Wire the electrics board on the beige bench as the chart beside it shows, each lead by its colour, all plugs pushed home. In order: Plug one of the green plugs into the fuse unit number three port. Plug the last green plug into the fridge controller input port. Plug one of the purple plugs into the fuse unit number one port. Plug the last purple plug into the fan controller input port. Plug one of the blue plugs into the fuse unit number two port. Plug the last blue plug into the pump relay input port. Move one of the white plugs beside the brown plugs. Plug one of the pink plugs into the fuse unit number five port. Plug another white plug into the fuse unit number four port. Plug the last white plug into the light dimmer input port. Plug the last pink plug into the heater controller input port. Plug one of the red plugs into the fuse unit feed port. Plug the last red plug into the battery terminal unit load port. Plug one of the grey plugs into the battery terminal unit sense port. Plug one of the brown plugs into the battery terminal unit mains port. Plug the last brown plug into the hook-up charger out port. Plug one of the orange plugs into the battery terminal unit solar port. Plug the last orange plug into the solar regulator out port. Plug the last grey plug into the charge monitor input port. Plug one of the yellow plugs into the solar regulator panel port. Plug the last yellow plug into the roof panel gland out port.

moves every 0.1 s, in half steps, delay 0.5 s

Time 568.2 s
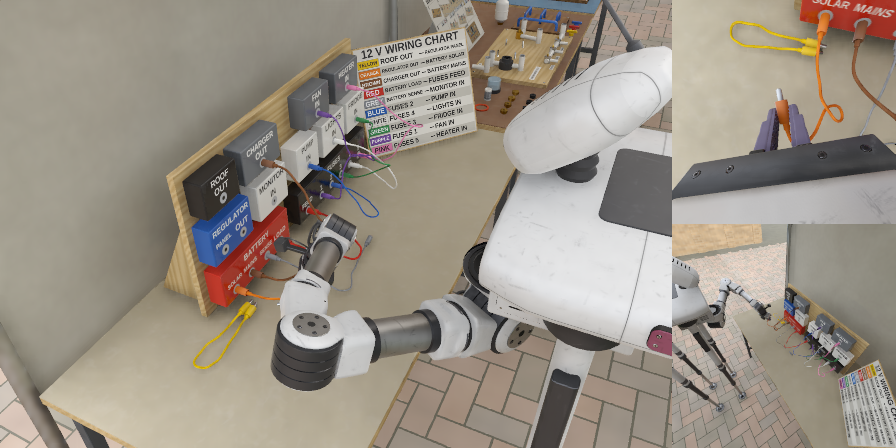C538 R464741481455589510507492599016e481671388

R493468540509518498500
R491468542508518497500
R488468541506518498500
R482476539504514499500
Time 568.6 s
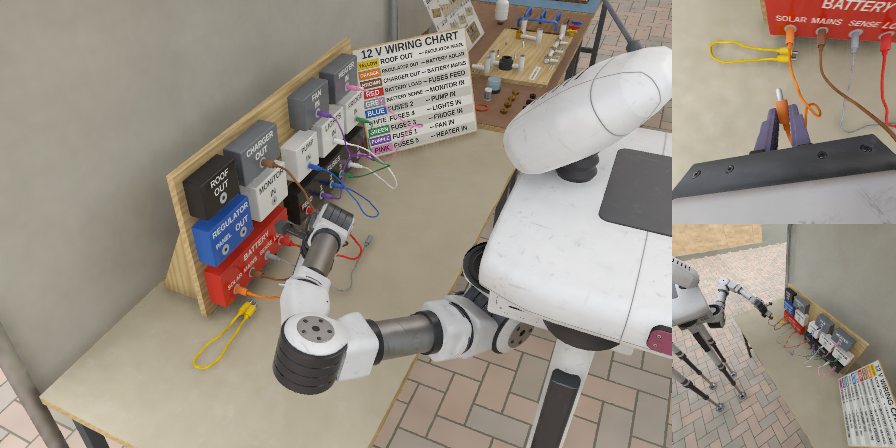C538 R465733488459589522523487596016e482670386

R473486538503508498500
R468494537502506499500
R468496537
R469496538501504502500
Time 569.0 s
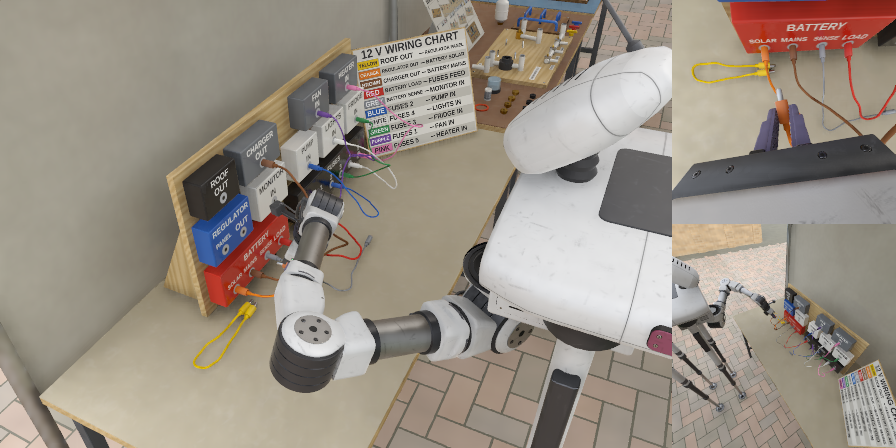C538 R463726498465588533538481591016e481671388

R468496537500504500500
R472496529500504500500
R480496520
R491498512
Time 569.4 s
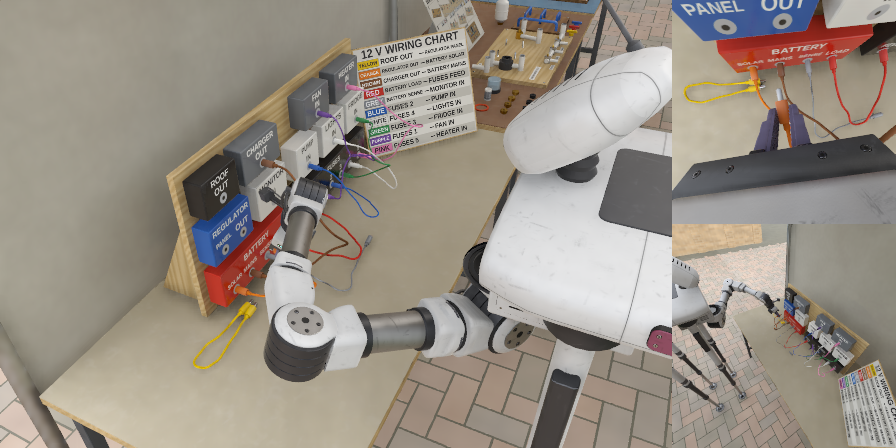C538 R457724505468588536542479588016e478672393

hold
hold
hold
hold
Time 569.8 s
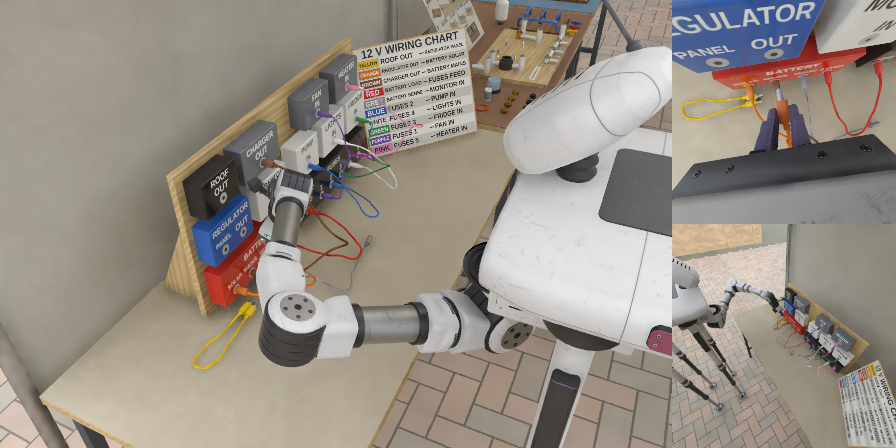C538 R451723513469588537545479587016e475673401

R497498500
R494498502
R491500504
R489500506
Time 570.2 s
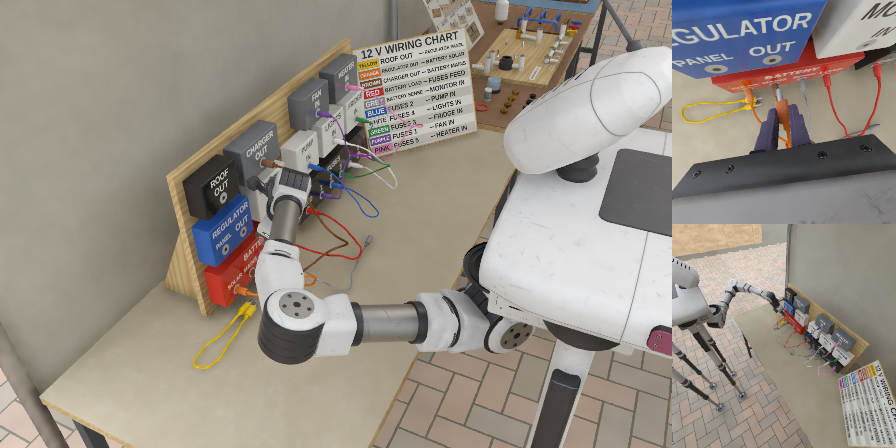C538 R450723513468587537544479587016e475673402

R488500504
R490500503
R491498504
R489498506
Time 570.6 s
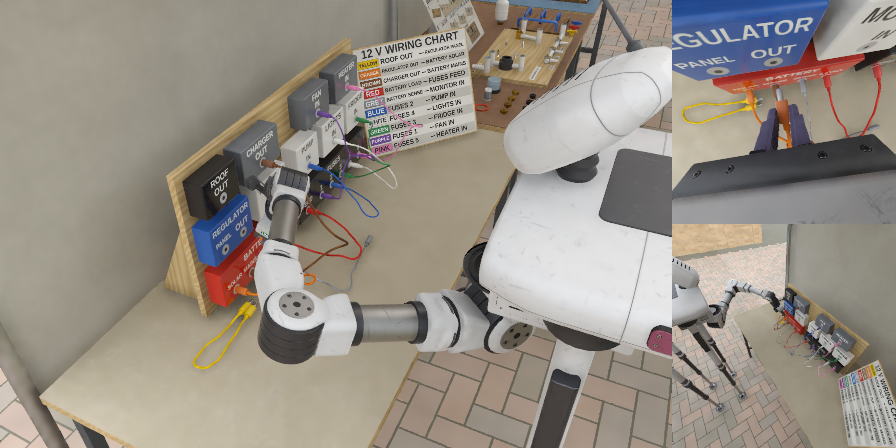C538 R449723514468587537544479587016e475673402

R489498506
R489500506
R489500506
R491500504
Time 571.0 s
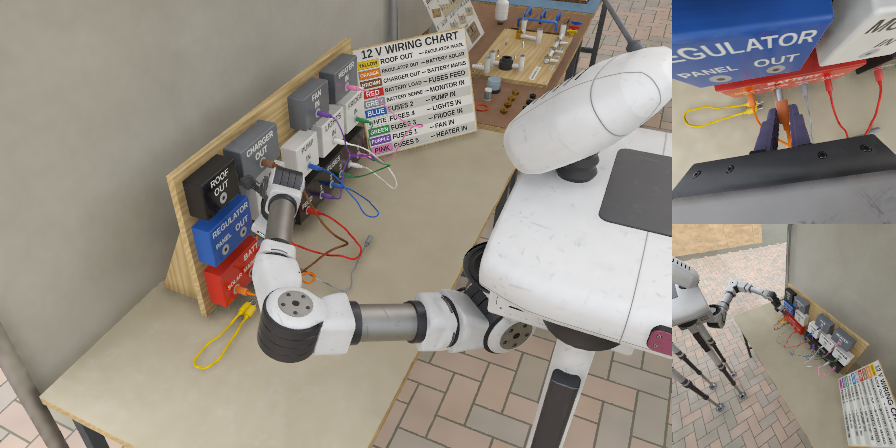C538 R447723514468587537544479587016e474673403

hold
hold
hold
hold
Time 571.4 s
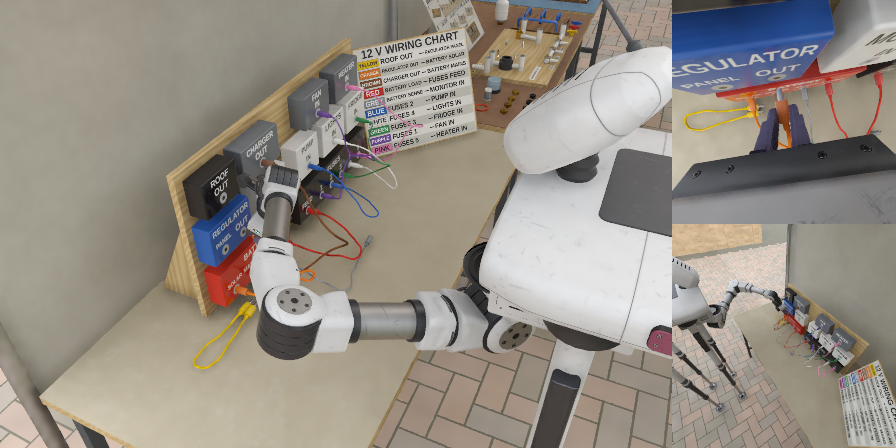C538 R445722516468587537544479587016e474674404

hold
R498500501
R497500502
R495500504
hold
R496500501
R496500501499500498500
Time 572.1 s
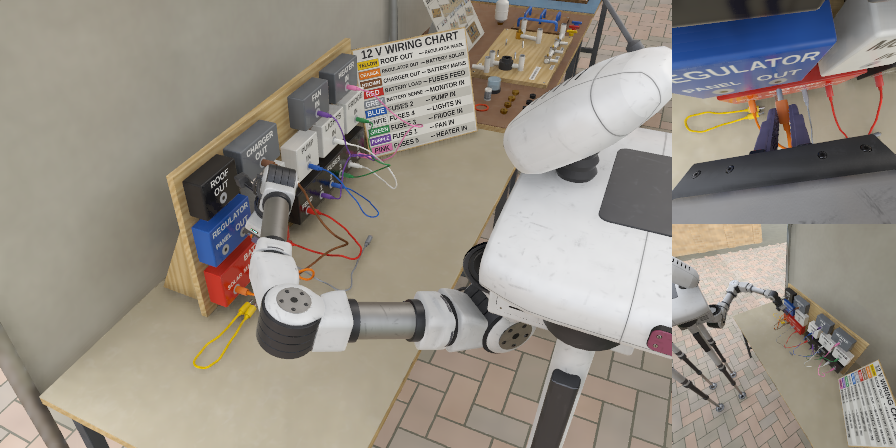C538 R444722516468587537544479587016e474674405

hold
R497500502
hold
R498500501
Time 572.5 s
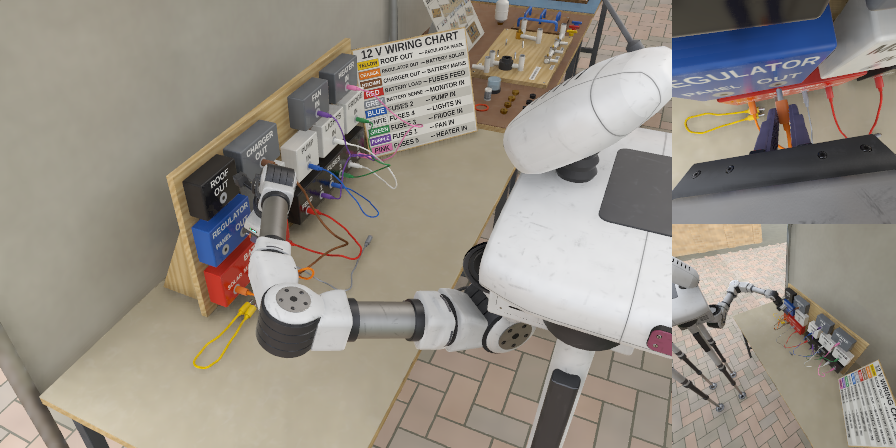C538 R443722517468587537544479587016e473674406

R498500501
R497500500
R497500500
R496500501
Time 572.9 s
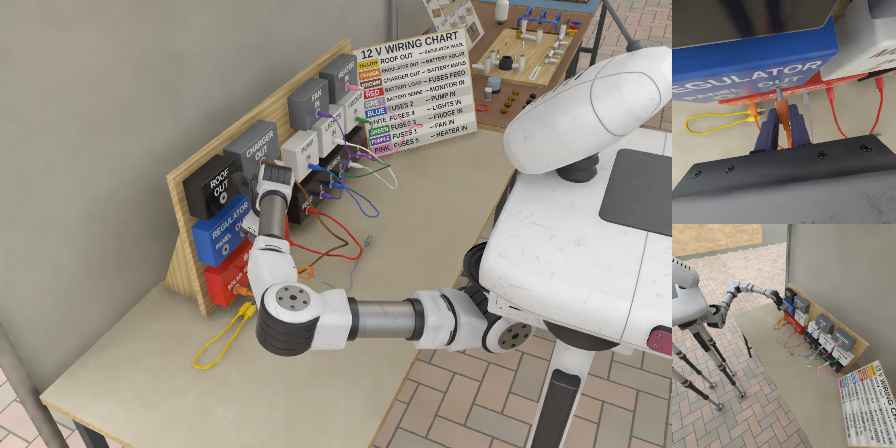C538 R442722517469588536544480587016e473674406

hold
R498500501
R497500502
R496500501
hold
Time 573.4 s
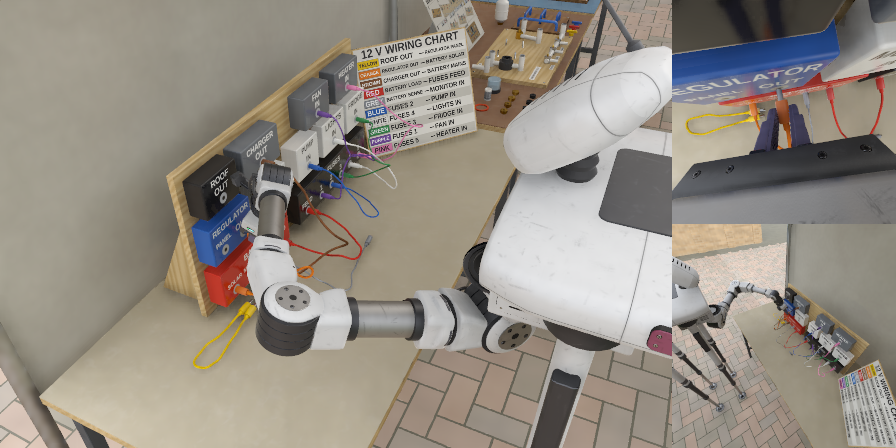C538 R442722517469588536544480587016e473674406

R497500500
hold
R500500500
R499500498
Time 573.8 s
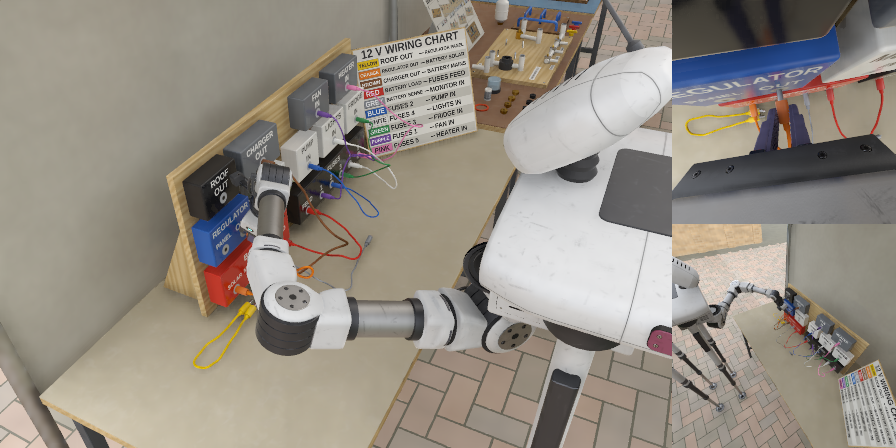C538 R441722518469588536544479587016e473674407

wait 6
R496500501
R490500503
R488500504
R488500504
R490500503
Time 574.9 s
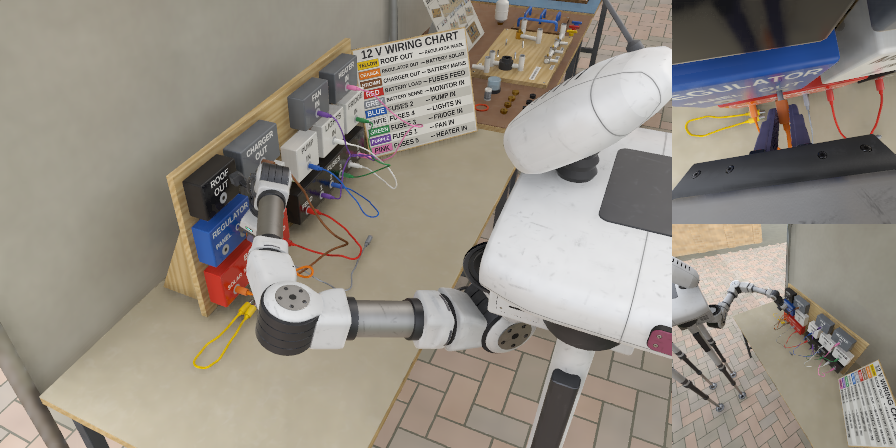C538 R441722518469588537545479587016e473674407

R491500502
R491500502
R490500503
R490500503
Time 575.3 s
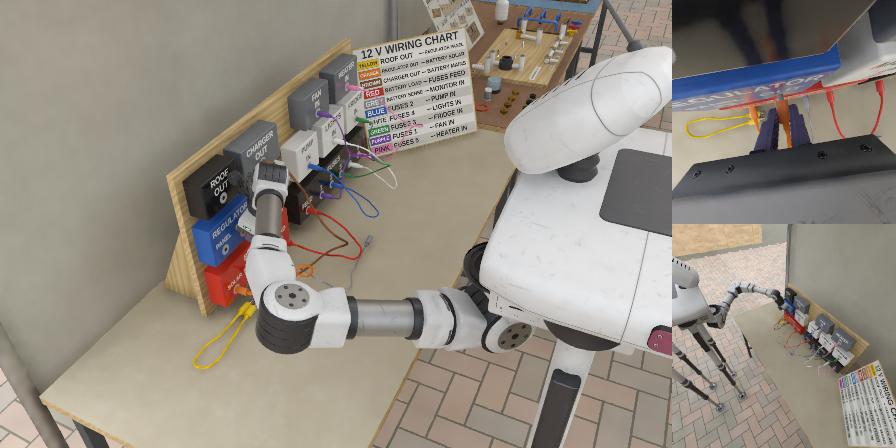C538 R440722519470588537545479587016e473675408

R490500503
R488500504
hold
R488500504
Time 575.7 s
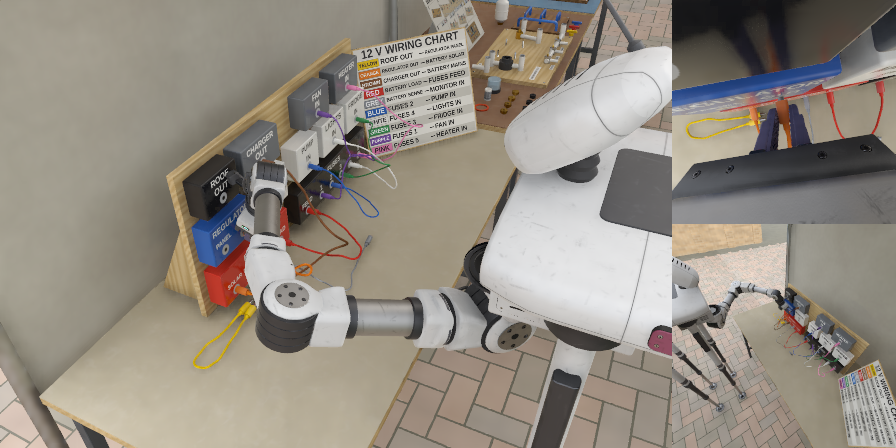C538 R439722519470588536545479587016e472675408

R490500503
R490500503
R488500504
hold
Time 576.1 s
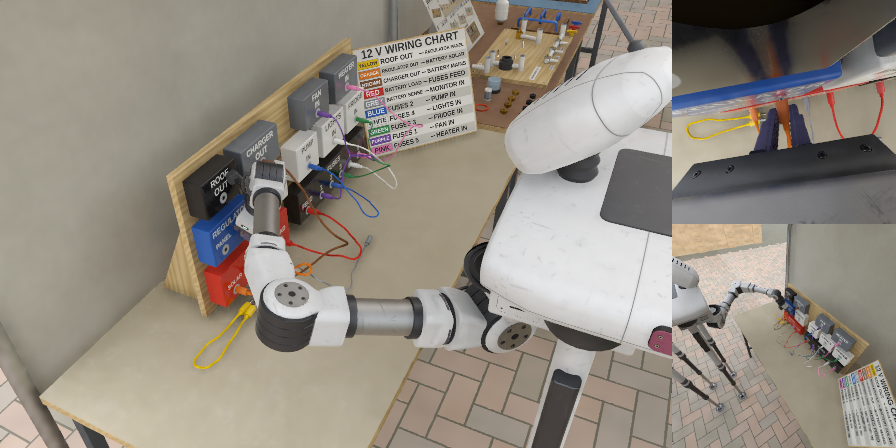C538 R439722519470588536545480587016e472675409

R487500502
hold
R485500504
hold
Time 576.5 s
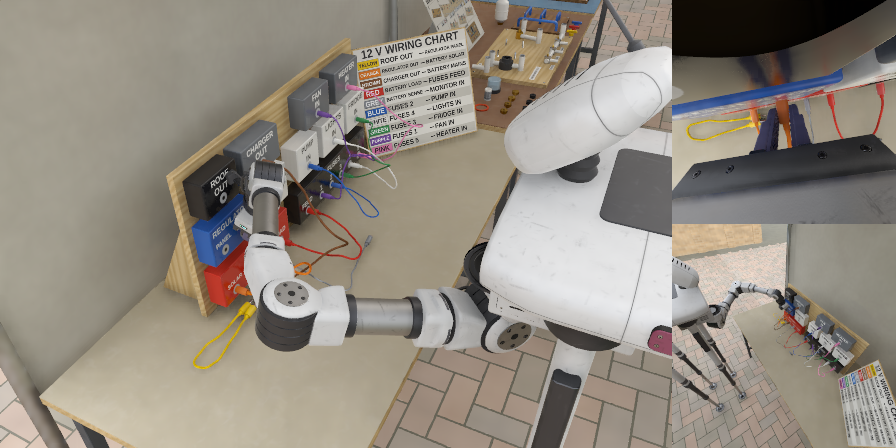C538 R438722519470588536545480587016e472675409

hold
R488500504
R491500502
R497500500
R500500497
R504500495
R505500494
hold
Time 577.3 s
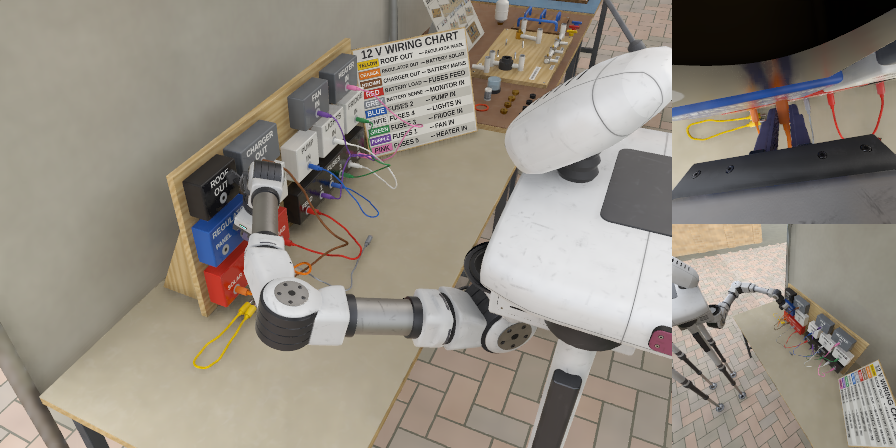C538 R438722519470588536545480587016e472675410

hold
R505500496
R502500496
hold
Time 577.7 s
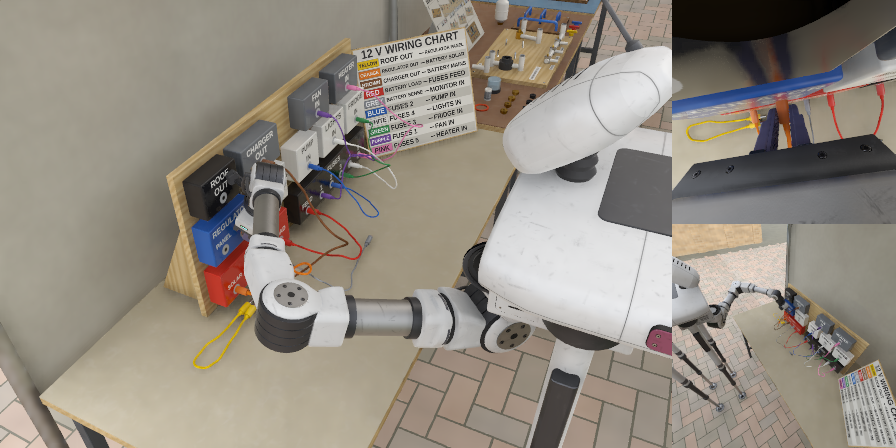C538 R438723519469587537545479587016e472675409

hold
R502500496
hold
hold
R500500497
hold
hold
R500500500500500500500
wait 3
R500500500500500500515
R500500500500500500512
hold
hold
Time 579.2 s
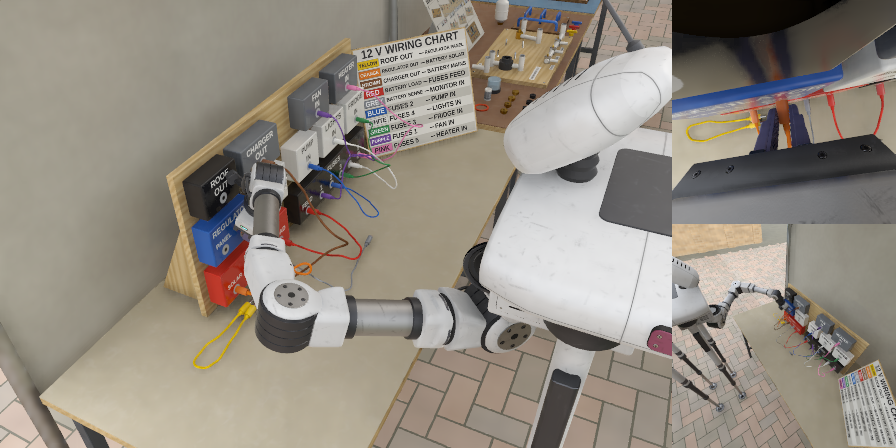C538 R438723519469588537545479587016e472675409

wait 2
R502498499
R508488491
R518472484
R531456474498500501500
R542444466498502501496
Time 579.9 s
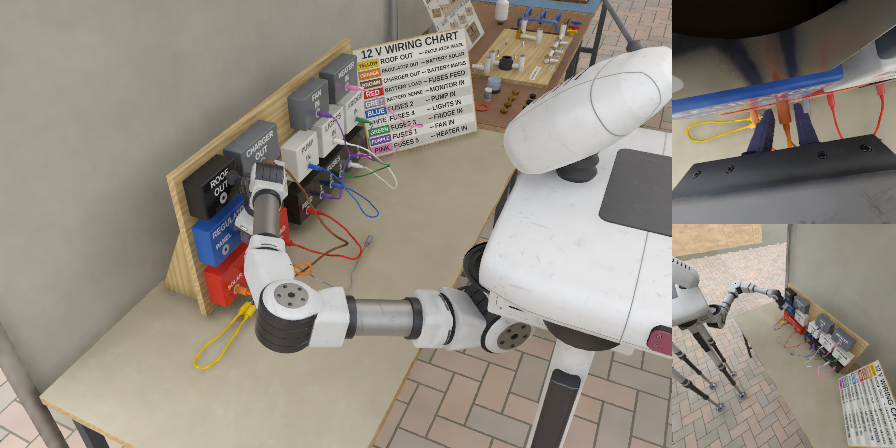C538 R438723519469588537545479587028e472675409

R548442461498504504500
R552444459498506507500
R556446461496508508506
R558448464496508508500e513498468
